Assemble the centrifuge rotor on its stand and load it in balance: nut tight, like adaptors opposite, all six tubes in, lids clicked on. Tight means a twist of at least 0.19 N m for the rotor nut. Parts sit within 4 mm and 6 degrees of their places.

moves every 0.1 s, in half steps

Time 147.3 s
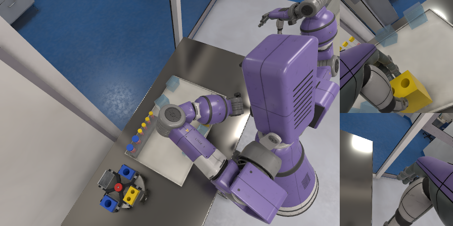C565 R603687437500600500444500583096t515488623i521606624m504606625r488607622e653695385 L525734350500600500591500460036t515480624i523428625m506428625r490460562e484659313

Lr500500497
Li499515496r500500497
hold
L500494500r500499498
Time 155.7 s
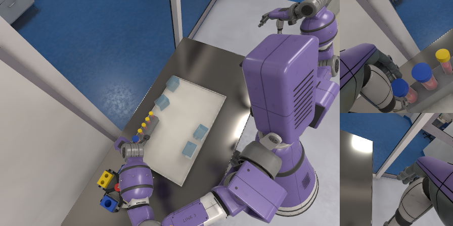C565 R603687437500600500444500583096t515488623i521606624m504606625r488607622e653695385 L426728308500600500584500446034t515479624i524429625m507429625r490460566e469668223

Lt500496500i500505500m500505500
Lt500496500i500505500m500505500
Lt500501500i500503500m500505500
Lt500496499m500501499
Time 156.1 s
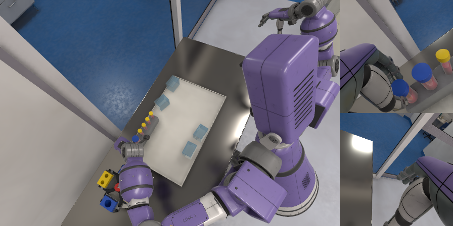C565 R603687437500600500444500583096t515488623i521606624m504606625r488607622e653695385 L426728308500600500584500446030t515479625i524433626m507434626r490460566e469668223

Lt501488497i499504498m499503498r500500497
Lt501483496i499506498m499505498
Lt501488498i499505499m500505499r500500497
L500500500i499506499m500506498r500500497
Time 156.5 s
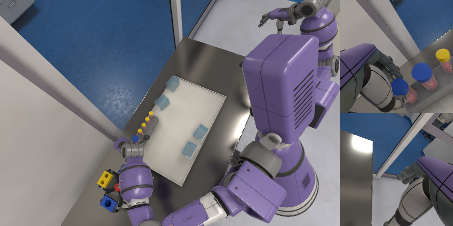C565 R603687437500600500444500583096t515488623i521606624m504606625r488607622e653695385 L426728308500600500584500446027t515475624i524432625m506433625r490460563e469668223

Lt501489498i499507499r500500497
Li499507498r500500497
hold
L500484500t501487497r500499497
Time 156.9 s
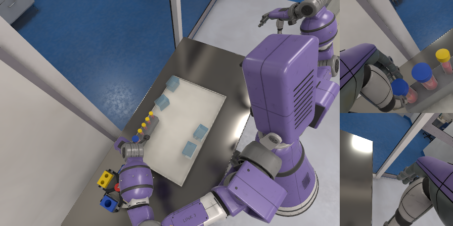C565 R603687437500600500444500583096t515488623i521606624m504606625r488607622e653695385 L426728308500600500584500446027t515476624i524433625m506434625r490460560e469668223

L500458500
L498424499r500499498
L496396495t501486497r500499498e503470497
L497380484500498500500t501485497i499508498m500506498e507466489
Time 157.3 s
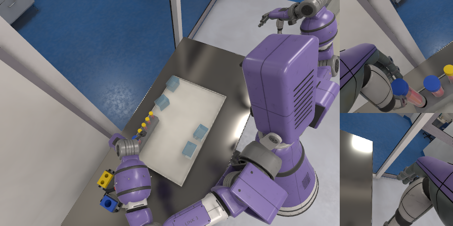C565 R603687437500600500444500583096t515488623i521606624m504606625r488607622e653695385 L426710307500600500584500446027t515476624i524433625m506433625r490458556e470665222

L501380468t501484496m500507498r500499499e513472480
L504394451500496500500i499509498
L504404436500496500500
L504430422499494498500m500508497
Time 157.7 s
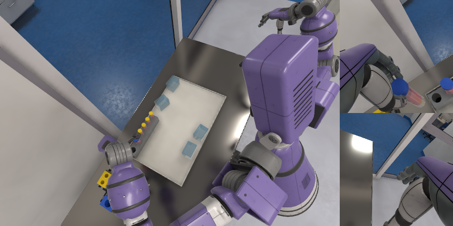C565 R603687437500600500444500583096t515488623i521606624m504606625r488607622e653695385 L426688295500600501586501448027t515475624i524433625m506433625r490457556e474661216

L502468410498492499500
L502498414498494501500
L503510426500496500500
L502512449499496498500
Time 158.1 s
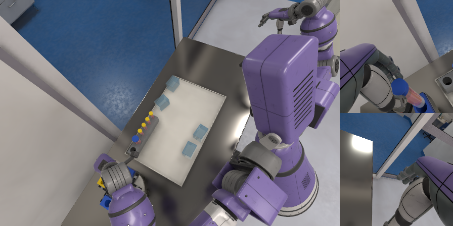C565 R603687437500600500444500583096t515488623i521606624m504606625r488607622e653695385 L427688278500600501588500452027t515475624i524433625m506434625r490457556e482665205

L500506479
hold
L501500502
hold
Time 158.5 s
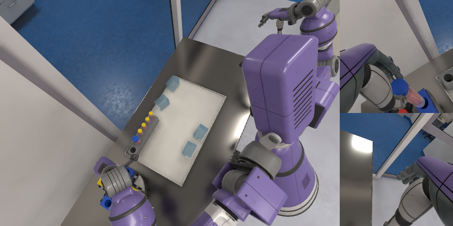C565 R603687437500600500444500583096t515488623i521606624m504606625r488607622e653695385 L427688277500600500588500453027t515475624i524433625m506434625r490457556e483666204

L502502499
L502508501
L502510501502500499500
L502510501
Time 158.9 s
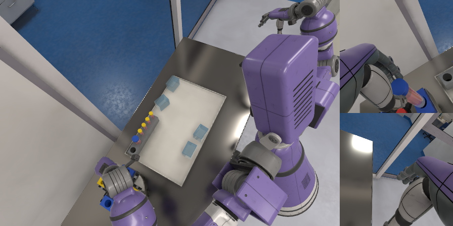C565 R603687437500600500444500583096t515488623i521606624m504606625r488607622e653695385 L427689277501600500588500453027t515475624i524433625m506434625r490457556e483666203

L502510501
L501512502
L501512502
L500512500
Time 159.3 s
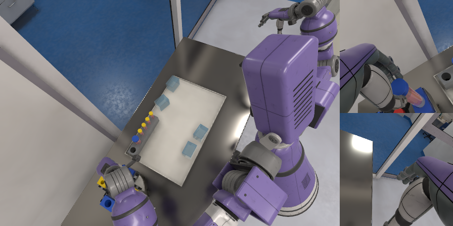C565 R603687437500600500444500583096t515488623i521606624m504606625r488607622e653695385 L428692277501600501588500453027t515475624i524433625m506434625r490457556e484667203

L500510500
L500508500t502484496
hold
hold
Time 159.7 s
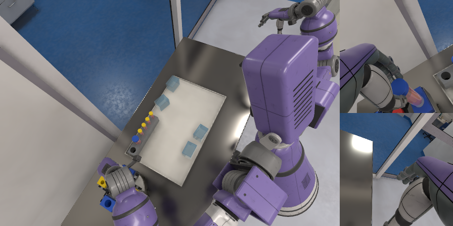C565 R603687437500600500444500583096t515488623i521606624m504606625r488607622e653695385 L428694277501600501588500453027t515475624i524433625m506434625r490457556e484667202

hold
L498520501
L498540499
L499548498
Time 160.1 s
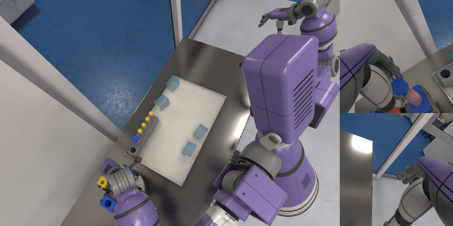C565 R603687437500600500444500583096t515488623i521606624m504606625r488607622e653695385 L427699277501600501588500453027t515475624i524433625m506434625r490457556e485668202

L500548500
L502548501
L501544502
L500536500
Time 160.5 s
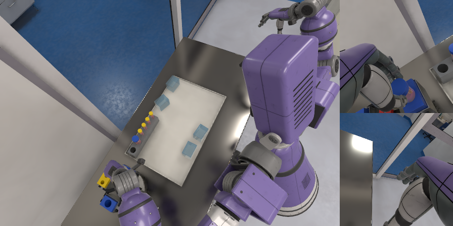C565 R603687437500600500444500583096t515488623i521606624m504606625r488607622e653695385 L428709278501600501588500453027t515475624i524433625m506434625r490457556e486669201

L500526500
L502514501
hold
L500500500
hold
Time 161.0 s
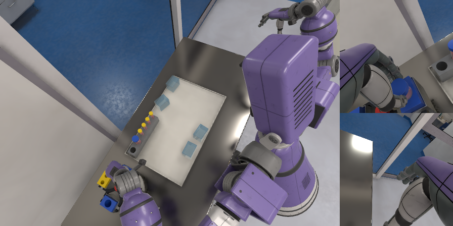C565 R603687437500600500444500583096t515488623i521606624m504606625r488607622e653695385 L428711278501600501588500453027t515475624i524433625m506434625r490457556e486669200

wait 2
Lt501492498i499505499m500504499
Lt499500500i500501500m500501500
L500498500t500501500i500499500m500499500
L501492502t500501500i500498500m500498500
L502470506t500501500i500497500m500497500
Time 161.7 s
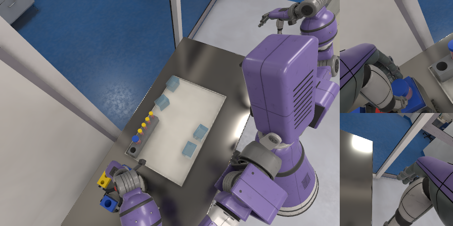C565 R603687437500600500444500583096t515488623i521606624m504606625r488607622e653695385 L428711278501600501588500453031t515478624i524432626m506432625r490457556e486669200

L503452516t500502500i500497500m500497500
L504458543500502500500t500508500i500491500m500491500r500501504
L507478571500504500500i500491500m500490500r500502506
L512512597498506501500i499493500m500493500r500502507e448478557
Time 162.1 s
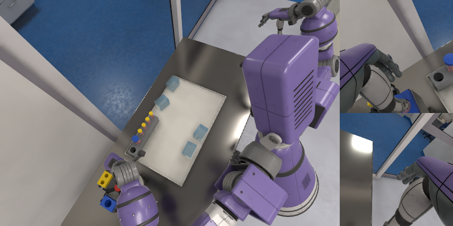C565 R603687437500600501444500583096t515488623i521606624m504606625r488607622e653695385 L429703284501600501588500452042t515483624i524425626m506425625r490458558e481667206

L517536612498506501500r500501505e443476573
L516550616500506500500r500500504e444480585
L512554609501506502500
L509550587501506502500
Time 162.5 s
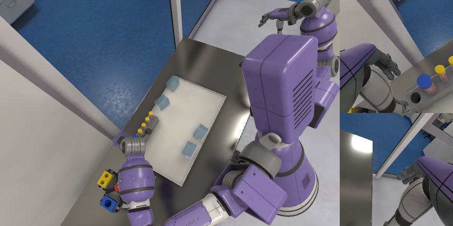C565 R603688437500600500444500583096t515488623i521606624m504606625r488607622e653695385 L432712310500600499585499447050t515486624i523421626m506421625r490459565e469663223

L505544559
L502526527
hold
L500500500
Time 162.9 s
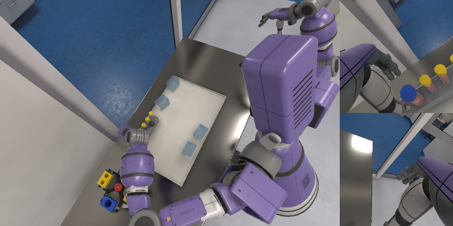C565 R603687437500600500444500583096t515488623i521606624m504606625r488607622e653695385 L433719318500600500584500446050t515486624i523421626m506421625r490459566e466663230

hold
L500504500
L500522500
L501542502
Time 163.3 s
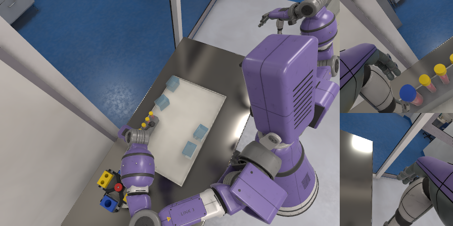C565 R603687437500600500444500583096t515488623i521606624m504606625r488607622e653695385 L433720318500600500584500446050t515486624i523421626m506421625r490459566e466664230

L499548502
L499540502
L498524501
hold
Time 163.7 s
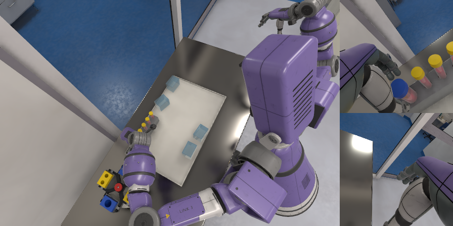C565 R603687437500600500444500583096t515488623i521606624m504606625r488607622e653695385 L432729319500600500584500446050t515486624i523421626m506421625r490459566e465667232

hold
hold
Lt500495500i500505500m500505500
hold
Lt500495500i500506500m500505500
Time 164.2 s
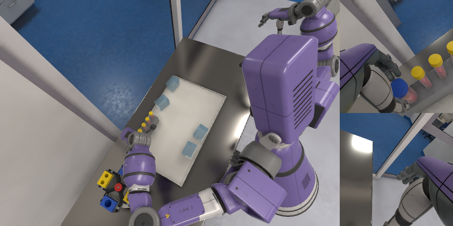C565 R603687437500600500444500583096t515488623i521606624m504606625r488607622e653695385 L432729319500600500584500446043t515483624i523424626m506425625r490459566e465667232

Lt500496500i500506500m500505500
Lt500496500i500506500m500505500
Lt500496500i500506500m500505500
Lt500496500i500506500m500505500
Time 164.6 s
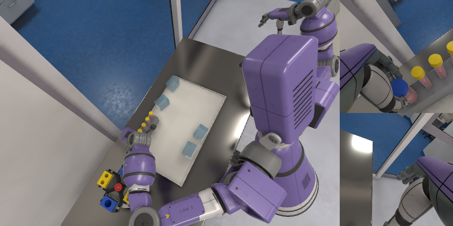C565 R603687437500600500444500583096t515488623i521606624m504606625r488607622e653695385 L432729319500600500584500446032t515478624i523431626m506431625r490459566e465667232

Lt500496500i500506500m500505500
Lt500501500i500501500m500506500
Lt501495499i500503499m500502499
Lt501487497i499506498m500503498r500500498
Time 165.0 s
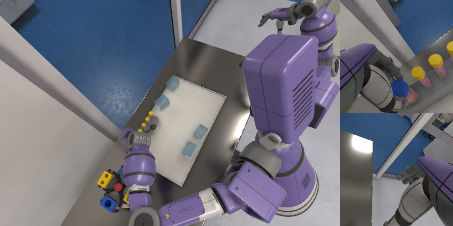C565 R603687437500600500444500583096t515488623i521606624m504606625r488607622e653695385 L432729319500600500584500446029t515479625i524434626m506434626r490459566e465667232

Lt501482496i499508498m500505497r500500497
Lt501486497i499507498m500504498
L500484500t501486497i499508498m499506498r500500497
L500454500r500500497e503480495
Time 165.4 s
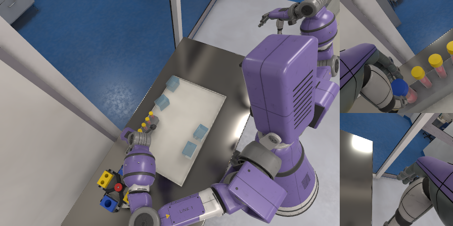C565 R603687437500600500444500583096t515488623i521606624m504606625r488607622e653695385 L432728319500600500584500446027t515477624i524434626m506434625r490459562e466667231

L498420499t502486497e505468490
L497390497t502485497i499509498m500506498r500500497e506462492
L494382479t502484497
L486390452t502482496i498510497m500507498r500499497
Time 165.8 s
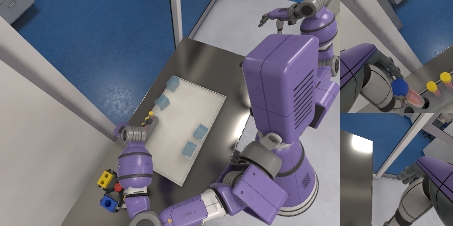C565 R603688437500600500444500583096t515488623i521606624m504606625r488607622e653695385 L432707317500600500584500446027t515476624i524434626m506434625r490459559e467660229

L479398429500498500500
L475404416m500508497
L474414412499498498500r500499499
L470418405499496498500
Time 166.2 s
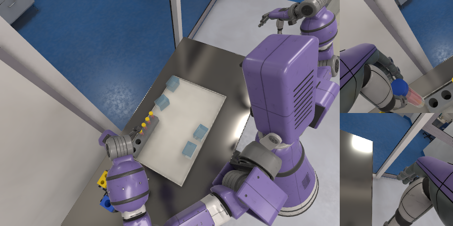C565 R603687437500600500444500583096t515488623i521606624m504606625r488607622e653695385 L427686300500600500585500447027t515476624i524434626m506435625r490458557e472658218

L465438396498496501500
L461466384498496501500
L462496380500496500500
L462516380500494500500
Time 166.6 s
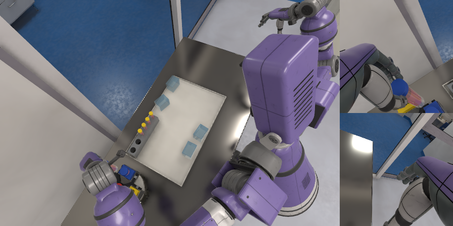C565 R603687437500600500444500583096t515488623i521606624m504606625r488607622e653695385 L419678276500600500586500450027t515476624i524434626m506435625r490457556e479662208

L463532384
L464546386498496501500
L471546402
L480536425500498500500e525520478
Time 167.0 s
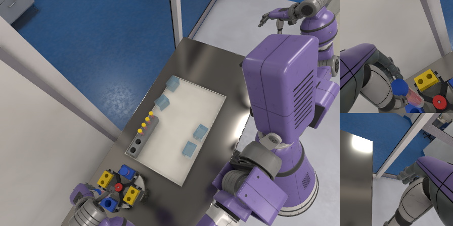C565 R603687437500600500444500583096t515488623i521606624m504606625r488607622e653695385 L412685254500600500588500452027t515476624i524434626m506435625r490457556e487668200

L488522453500498500500e516514489
L496508480e505508496
Le502502499
hold
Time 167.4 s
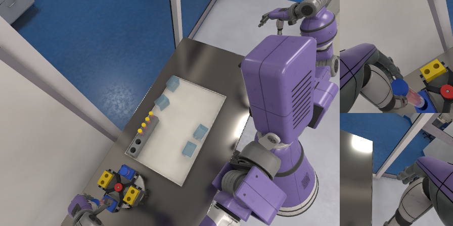C565 R603688437500600500444500583096t515488623i521606624m504606625r488607622e652695385 L410689246500600500588500453027t515476624i524434626m506435625r490457556e489670198

hold
L500502500
L502506499499500498500
L503508497501500496500
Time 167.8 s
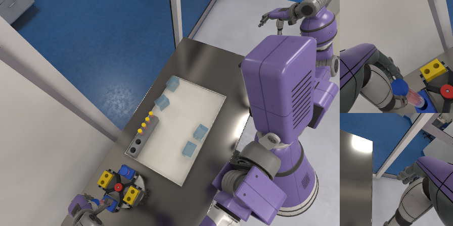C565 R603687437500600500444500583096t515488623i521606624m504606625r488607622e652695385 L410690246500600500588500453027t515476624i524434626m506435625r490457556e489670198

L503510497
L502510499
L502510499
L502508499
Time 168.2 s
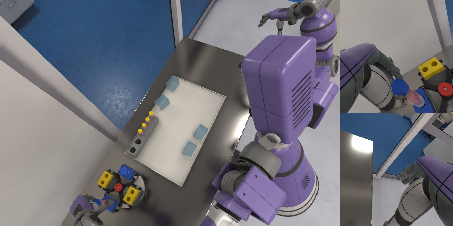C565 R603687437500600500444500583096t515488623i521606624m504606625r488607622e653695385 L410692245502600500588499453027t515476624i524434626m506435625r490457556e490670197

L500508500
L500508500
L500506500
hold
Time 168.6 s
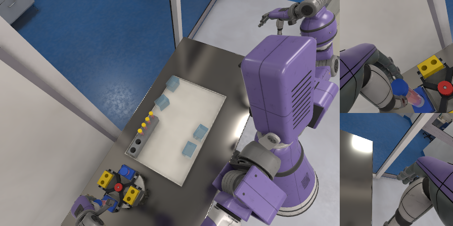C565 R603687437500600500444500583096t515488623i521606624m504606625r488607622e652695385 L410693245502600500588499453027t515476624i524434626m506435625r490457556e490670197

hold
L500520500
L500540500
L502548499
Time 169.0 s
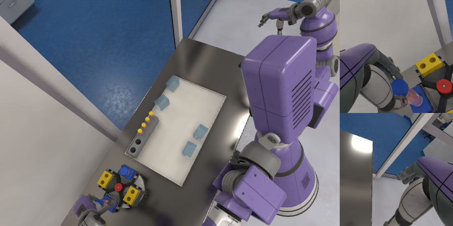C565 R603687437500600500444500583096t515488623i521606624m504606625r488607622e653695385 L410698245502600500588498453027t515476624i524434626m506435625r490457556e491671196

L502546499
L502548501
L501548502t501482495m500506498r500499500
L498538501
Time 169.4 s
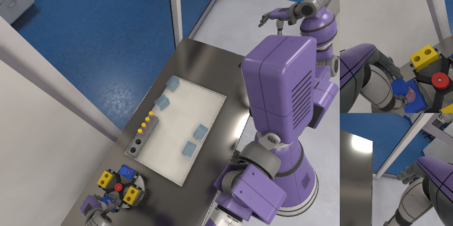C565 R603687437500600500444500583096t515488623i521606624m504606625r488607622e653695385 L411708245502600500588498453027t515476624i524434626m506435625r490457556e493672195

L498526499
L499514498
hold
hold
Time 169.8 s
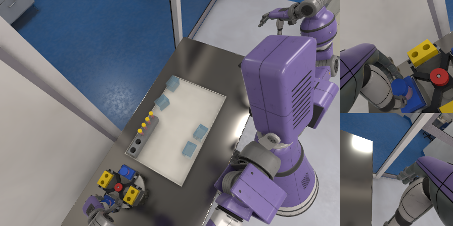C565 R603687437500600500444500583096t515488623i521606624m504606625r488607622e652695385 L411712245502600500588499453027t514476624i524434626m506434625r490457556e494672195

hold
L500498500t501491498i499506499m500504499
Lt501500500i500501500m500501500
L500496500t500501500i500499500m500499500
L501492502t500501500i500498500m500498500
L502470508t500501500i500498500m500497500
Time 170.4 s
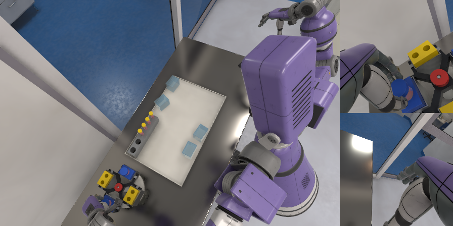C565 R603687437500600500444500583096t515488623i521606624m504606625r488607622e652695385 L411710245502600500588498453031t515479624i524432626m506432626r490457556e494672195

L505448517t500502500i500497500m500497500
L513450542t500507500i500491500m500491500r500502504
L522466568500502500500t500505500r500501505
L531484597t500502500i500495499r500501505
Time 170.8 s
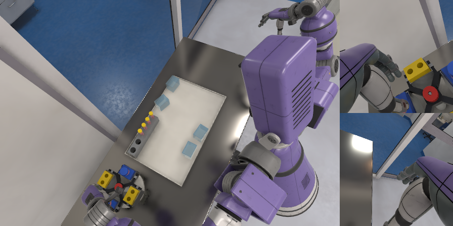C565 R603687437500600500444500583096t515488623i521606624m504606625r488607622e653695385 L414701256502600501588499452045t515484624i524424626m506424626r490458560e491670197

L539496618500504500500r500501505
L542504627r500501504
L543508629500504500500r500501504
L543514629501506502500r500501502
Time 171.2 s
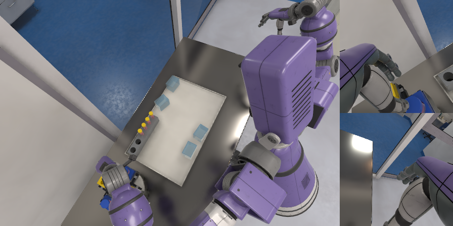C565 R603687437500600500444500583096t515488623i521606624m504606625r488607622e653695385 L423702284501600500586499450045t515483624i524423625m506423626r490459565e482668205

Re500500500 L540522628e448480563
L540528626500504500500
L539530624501504502500
L540540622500504500500
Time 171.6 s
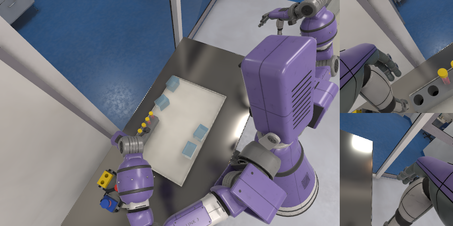C565 R603687437500600500444500583096t515488623i521606624m504606625r488607622e653695385 L432708311500600500585500447045t515483624i524423625m506423626r490460566e470664221

L539540616501504502500
L532542593e470502576
L523540564e482502558
L511524530
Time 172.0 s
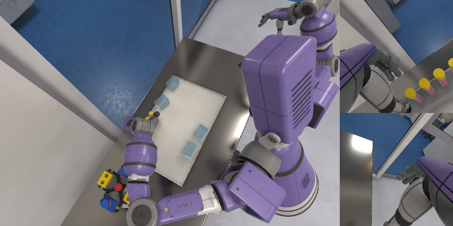C565 R603687437500600500444500583096t515488623i521606624m504606625r488607622e653695385 L438717328500600499584500446045t515483624i524423625m506423626r490460566e463664238

hold
L499502498
hold
hold
L500500500
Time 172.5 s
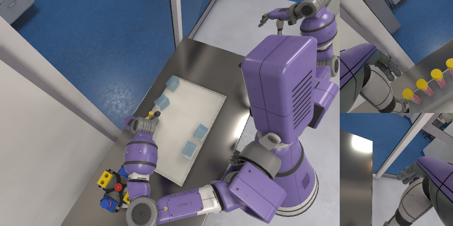C565 R603687437500600500444500583096t515488623i521606624m504606625r488607622e653695385 L438717328500600500584500446045t515483624i524423625m506423626r490460566e463665239

L500512500t500499500i500501500m500501500
L500532500t501494499i500502500m500503499
L500544500t500497500m500503500
L499544498t500497500m500502500
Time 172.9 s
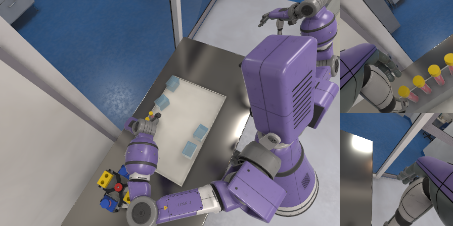C565 R603687437500600500444500583096t515488623i521606624m504606625r488607622e653695385 L438723329500600500584500446039t515479624i524425625m506425625r490460566e463667240

L499534498t500492499i499504500m500504499r500500498
Lt500499500i500501500m500501500r499500500
L500504500t501494499i500504500m500504499r500500499
L500500500t500504500i501500500m500499500r500500501
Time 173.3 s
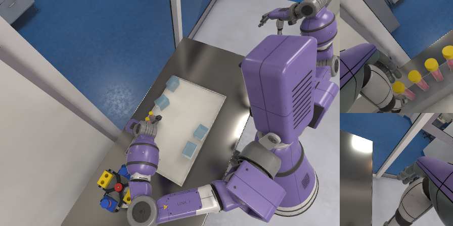C565 R603687437500600500444500583096t515488623i521606624m504606625r488607622e653695385 L438727328500600500584500446031t515474624i524428625m506429625r490460565e463669240

Lm500499500
Lt500498501i500504500m500504501
Lt500497501m500504501
Lt500496500i499505500m500505500
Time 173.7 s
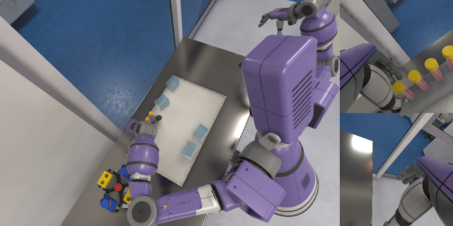C565 R603687437500600500444500583096t515488623i521606624m504606625r488607622e653695385 L438727328500600500584500446027t515474625i524432625m506432626r490460566e463669240

Lt500495500i500504500m500505500
Li500504500m500505500
Lt500496500i500504500m500505500
Lt500496500i500505500m500505500
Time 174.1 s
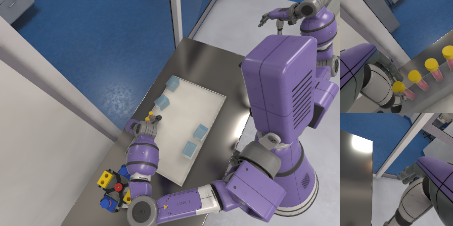C565 R603687437500600500444500583096t515488623i521606624m504606625r488607622e653695385 L438727328500600500584500446017t515470624i524437625m506438625r490460566e463669240

Lt500496500i500505500m500505500
Lt500501500i500503500m500506500
Lt500495498m500502498
Lt501488496i499503498m500503497r500500497
